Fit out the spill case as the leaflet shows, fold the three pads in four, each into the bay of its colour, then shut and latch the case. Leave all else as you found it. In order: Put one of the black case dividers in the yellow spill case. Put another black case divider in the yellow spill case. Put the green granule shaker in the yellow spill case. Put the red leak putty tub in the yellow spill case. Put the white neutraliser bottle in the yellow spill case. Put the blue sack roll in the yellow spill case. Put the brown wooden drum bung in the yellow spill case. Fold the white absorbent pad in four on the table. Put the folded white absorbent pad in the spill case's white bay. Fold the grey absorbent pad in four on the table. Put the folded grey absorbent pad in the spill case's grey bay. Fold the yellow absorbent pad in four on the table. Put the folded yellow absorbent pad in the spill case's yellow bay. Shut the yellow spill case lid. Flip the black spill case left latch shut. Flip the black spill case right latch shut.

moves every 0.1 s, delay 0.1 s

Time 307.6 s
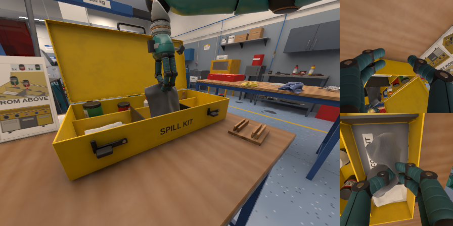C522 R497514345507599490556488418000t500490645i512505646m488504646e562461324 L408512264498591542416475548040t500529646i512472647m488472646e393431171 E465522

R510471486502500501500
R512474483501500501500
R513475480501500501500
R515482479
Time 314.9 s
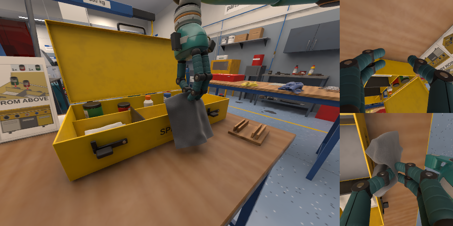C522 R514517319511598483555479419000t500490645i512505646m488504646e581462321 L408512264498591542416475548040t500529646i512472647m488472646e393431172 E465522

R488508519498500498500
R487506519497500498500
R487506518498500498500
R488507517498500498500
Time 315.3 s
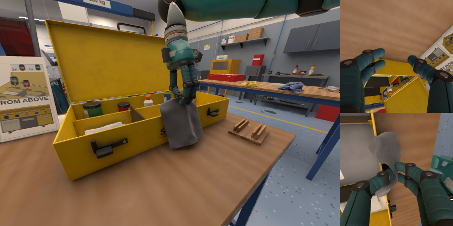C522 R509523328515596478554473420000t500490645i512505646m488504646e573464323 L408512264498591542416475548040t500529646i512472647m488472646e393431171 E465522

R488508516498500499500
R489509516498500499500
R490510515498500498500
R490510514498500498500
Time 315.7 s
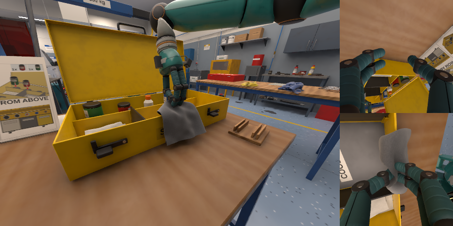C522 R504526335517595474553469421000t500491645i512505646m488504646e564468324 L408512264498591542416475548040t500529646i512472647m488472646e393431172 E465522

R491513512
R492516511499500499500
R494517510
R496516509
